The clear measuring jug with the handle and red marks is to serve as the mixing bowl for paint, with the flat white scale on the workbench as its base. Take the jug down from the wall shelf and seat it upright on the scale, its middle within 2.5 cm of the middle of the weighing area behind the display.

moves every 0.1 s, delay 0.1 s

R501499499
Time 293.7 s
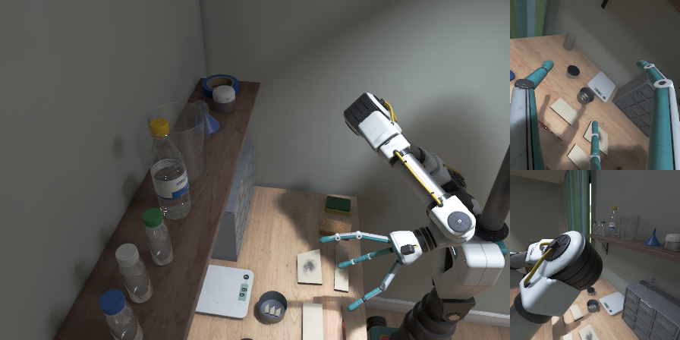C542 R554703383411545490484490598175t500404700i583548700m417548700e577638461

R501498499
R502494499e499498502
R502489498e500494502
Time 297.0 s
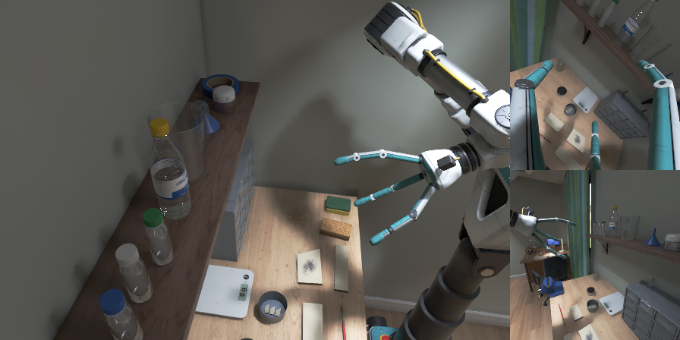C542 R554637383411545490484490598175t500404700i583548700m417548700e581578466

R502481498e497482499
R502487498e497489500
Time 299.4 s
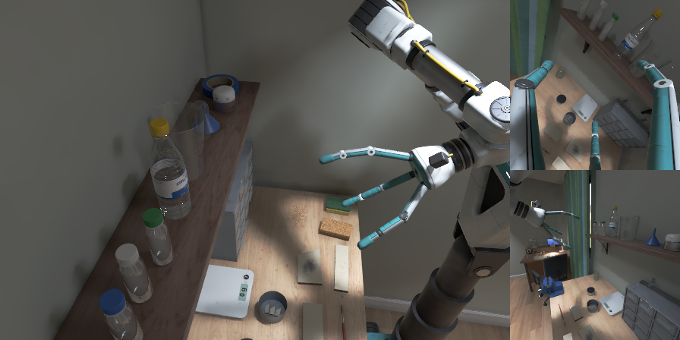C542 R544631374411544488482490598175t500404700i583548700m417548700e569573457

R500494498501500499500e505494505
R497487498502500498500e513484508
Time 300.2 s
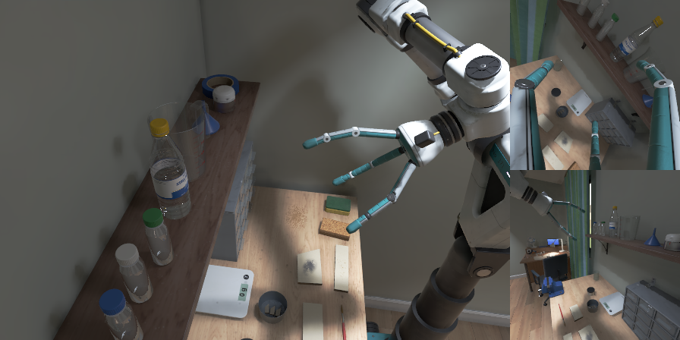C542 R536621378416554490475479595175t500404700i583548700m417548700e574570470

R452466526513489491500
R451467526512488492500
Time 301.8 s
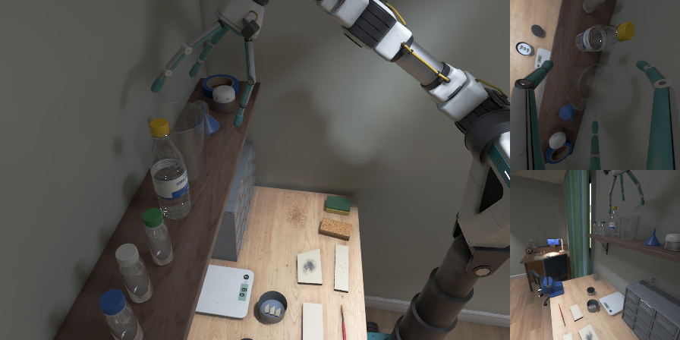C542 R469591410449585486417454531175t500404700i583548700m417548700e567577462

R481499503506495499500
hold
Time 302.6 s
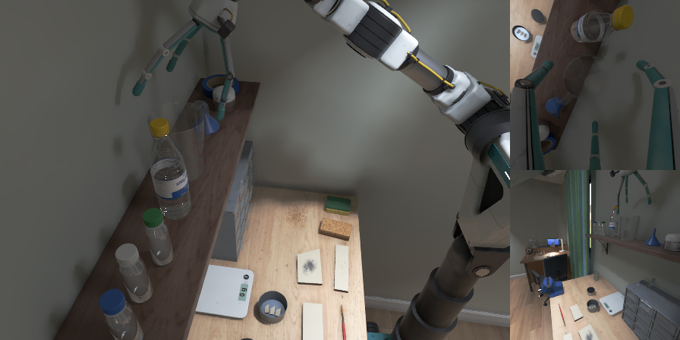C542 R462591412451586489414454523175t500404700i583548700m417548700e566577452

R503499497
R504499496
R504498496
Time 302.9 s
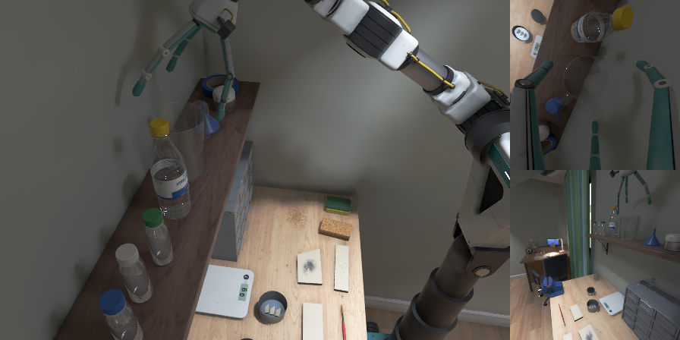C542 R462591412451586489414454523175t500404700i583548700m417548700e566577452

hold
hold
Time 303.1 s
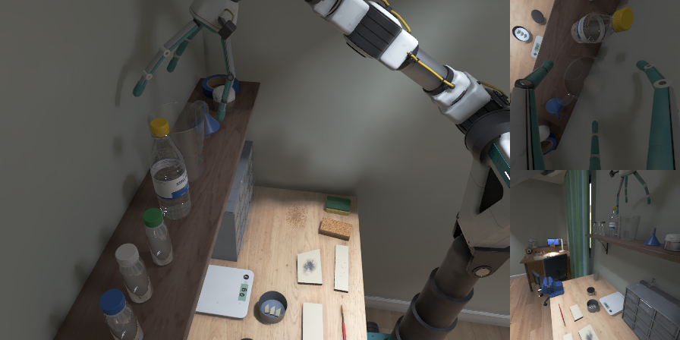C542 R462591412451586489414454523175t500404700i583548700m417548700e566577452

hold
R498509494
R494520490
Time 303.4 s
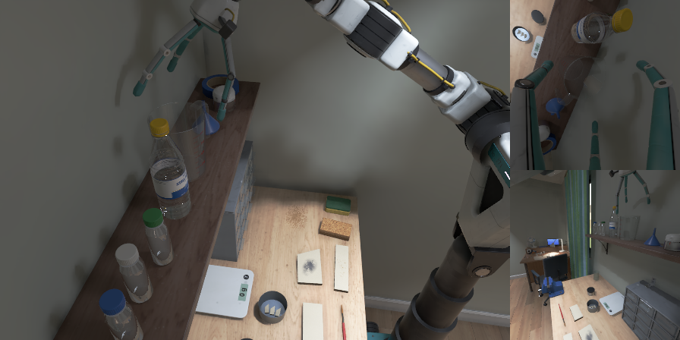C542 R462591411451586489414454523175t500404700i583548700m417548700e566577452

R491531488500499500500
R490536489
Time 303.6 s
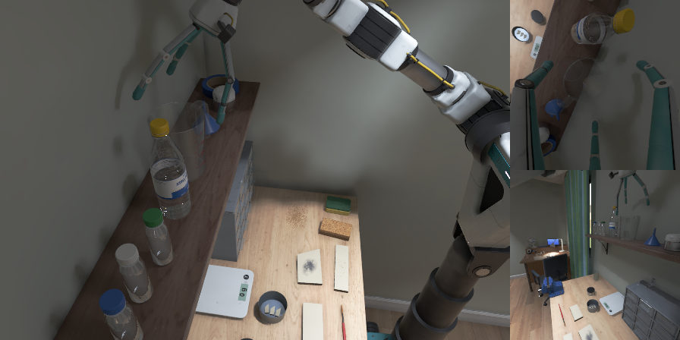C542 R461595410451586489414454523175t500404700i583548700m417548700e564580453

R494535492
R498530495
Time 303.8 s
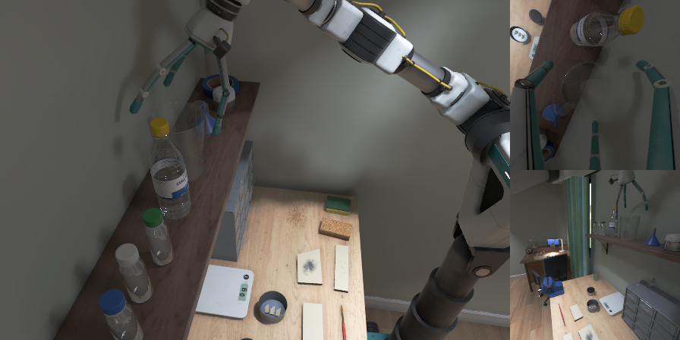C542 R459600409451586488414454522175t500404700i583548700m417548700e564581454

R501519498
R502509498
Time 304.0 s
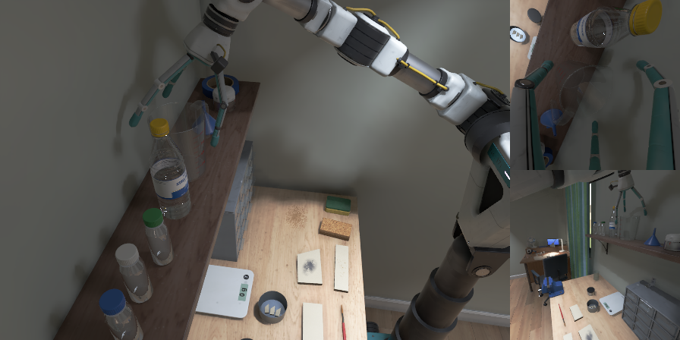C542 R458606408451586488414454522175t500404700i583548700m417548700e562584457

hold
hold
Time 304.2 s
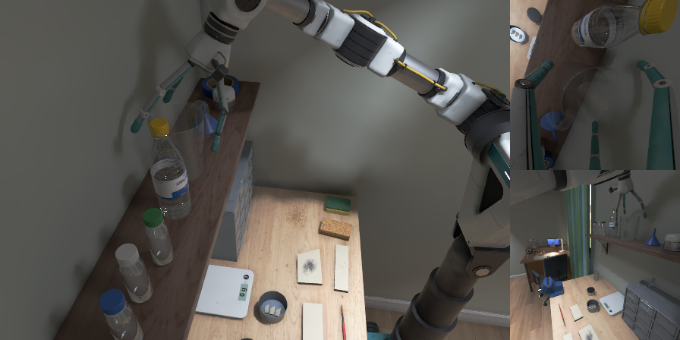C542 R458608408451586488414454522175t500404700i583548700m417548700e562585459

hold
R502505499
R502511499
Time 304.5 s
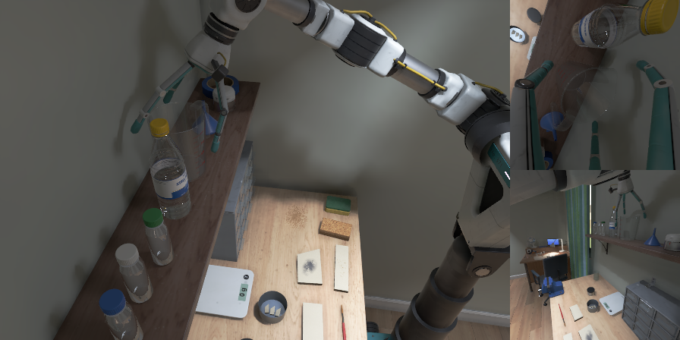C542 R458608408451586488414454522175t500404700i583548700m417548700e562586459

R501517499
R501518499501500501500t500503500i498499500m502499500
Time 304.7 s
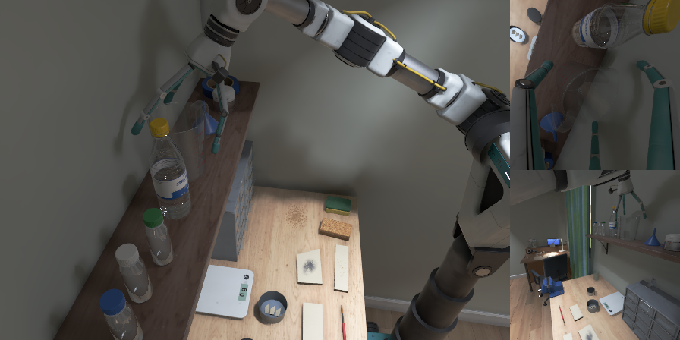C542 R458610408451586488414454522175t500404700i583548700m417548700e561586460

R501516498t500508500i493496500m507496500
R502513498t500512500i490494500m510494500
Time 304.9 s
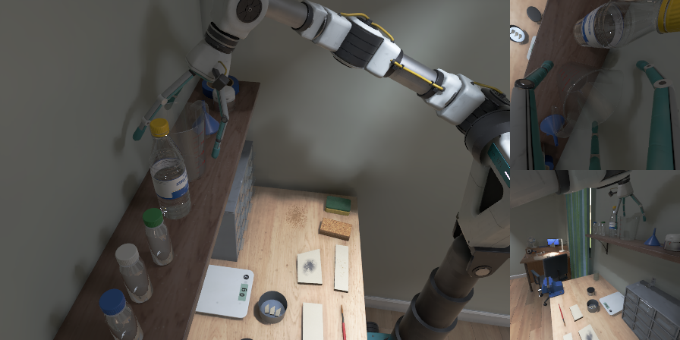C542 R458613408450586488414454522175t500405700i583548700m417548700e561588462

R503508498t500511500i490495500m510495500
Rt500501500i499500500m501500500
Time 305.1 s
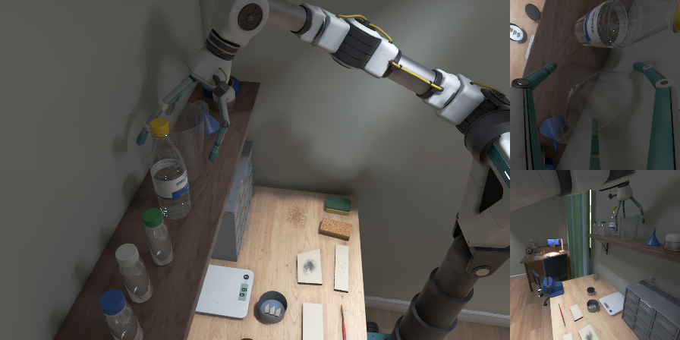C542 R458616408450586489415453522161t500413700i576544700m424544700e561589464

Rt500506501i492496502m508496502
Rt500502500i499499500m501499500
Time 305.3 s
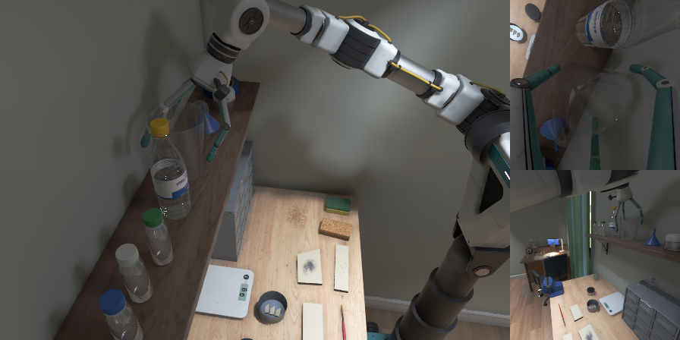C542 R458617408450586489415453522155t500416700i573542700m427542700e560590465

Rt500508499i494496499m506496499
Rt500509499i494496498m506496498
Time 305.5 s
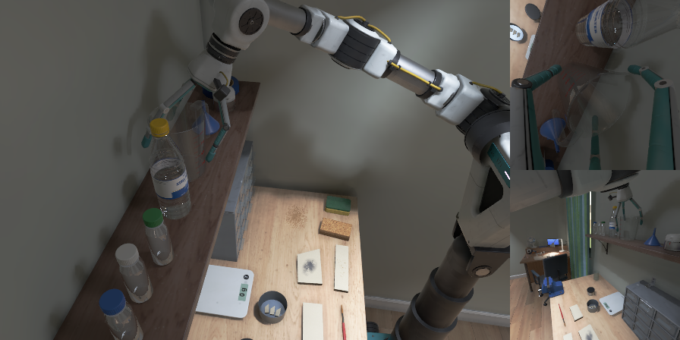C542 R458617408450586489415453522145t500421700i568540701m432540701e560590465

Rt500511499i492495499m508495499
Rt500512500i490494500m510494500
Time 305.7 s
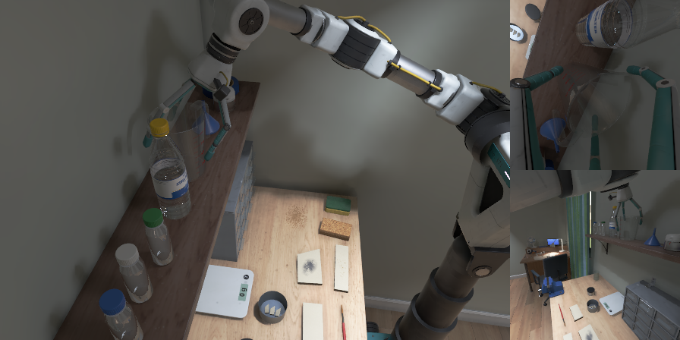C542 R458617408450586489414453522132t500428699i563536699m437537699e560590465

Rt500513500i489494500m500500501
Rt500504501i496498501m505497501
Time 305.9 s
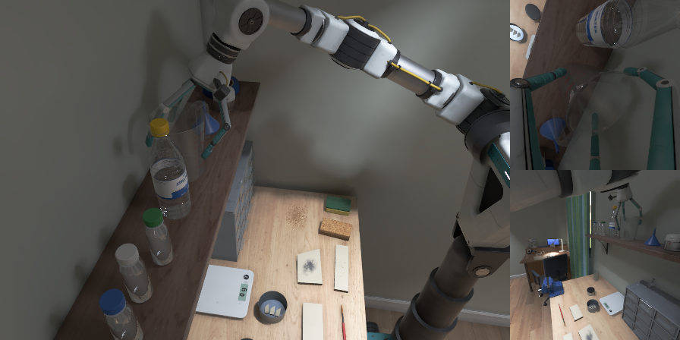C542 R458617408450586489414453522126t500432699i560535699m438536699e560590465

R501495498t500509501i490493501m516490501
R501490498t500514500i484491501m529482500
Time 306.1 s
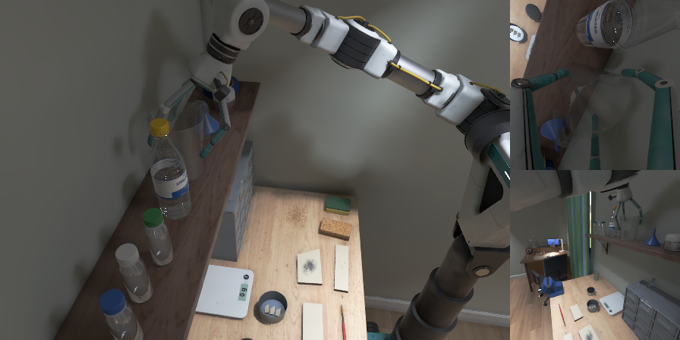C542 R458617408450586489414453522123t500435699i557532700m437537699e560590465

R502485498t500518500i480491500m530482500
R503482498i481495500
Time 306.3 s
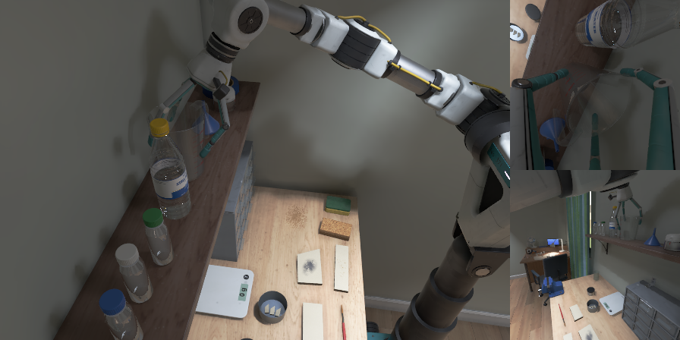C542 R458616408450586489414453522119t500436699i554529700m438536699e561589463

R503485498i484497500m525483500
Ri484498500m525482500
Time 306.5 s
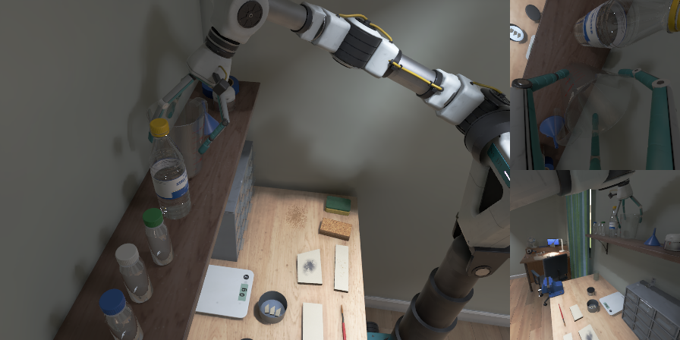C542 R458614408450586489414453522117t500436699i553528700m438537699e561588463

R502496499500501500500
hold
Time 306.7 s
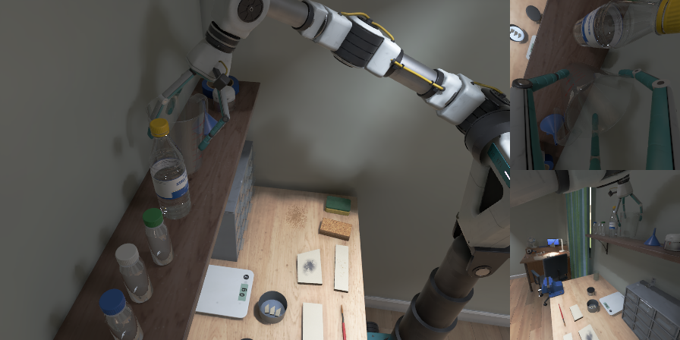C542 R458612408450586489414453522118t500436699i552529700m438536699e561587462

hold
Rt499516500i485497500m525482500
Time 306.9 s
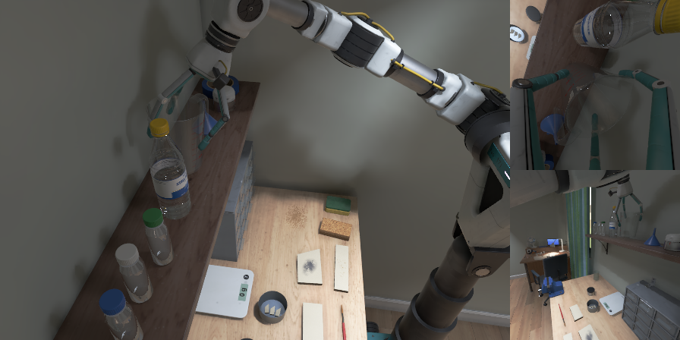C542 R458612408450586489414453523118t500436699i552530700m437536699e561587462

hold
R503498498
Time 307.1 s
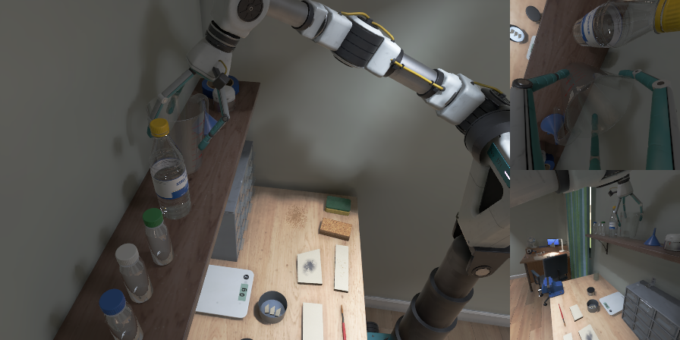C542 R458612408450586489415453523117t500437699i551530700m437536699e561587462

R513496497
R525493496t499516500i486497500m526481501
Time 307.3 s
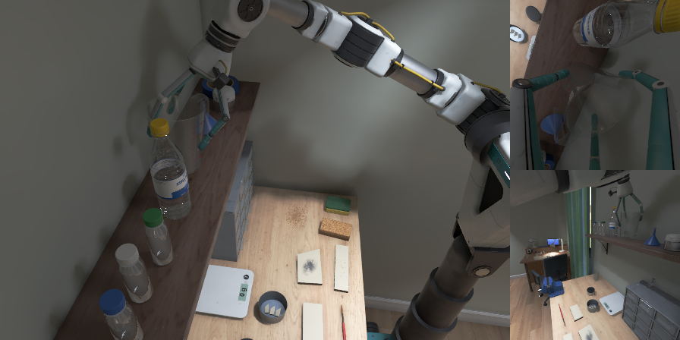C542 R458612408450586489415453523117t500437699i551531700m437536699e561587462

R540491495t499516500i487498500
R550491494t498516500
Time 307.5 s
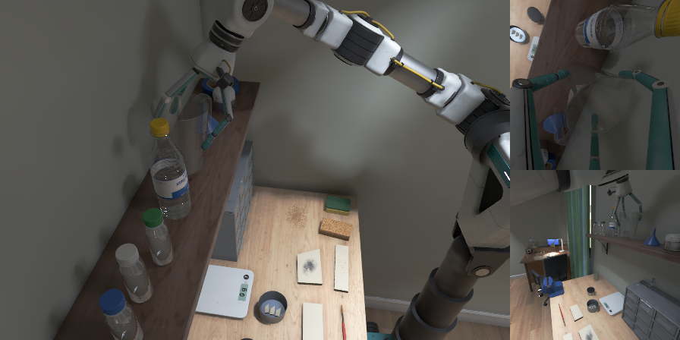C542 R461611407450586489415453523117t500437699i551531700m437536699e562586465

R559493494501499499500t498516500i488497500
R563495494t498515500
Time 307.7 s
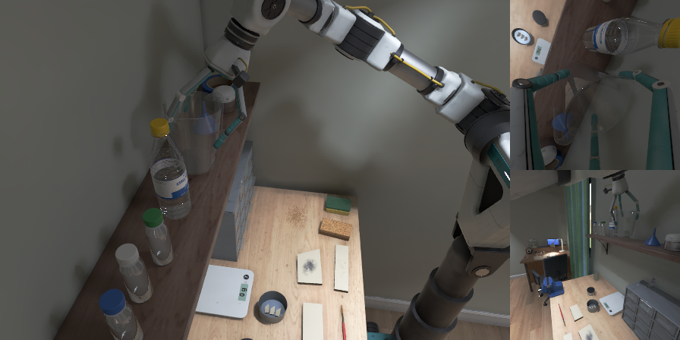C542 R469610407450586489415453523117t500437699i550531700m436535699e564585471

R566497495501498498500t498515500
R567499495501497498500t498516500i488498500
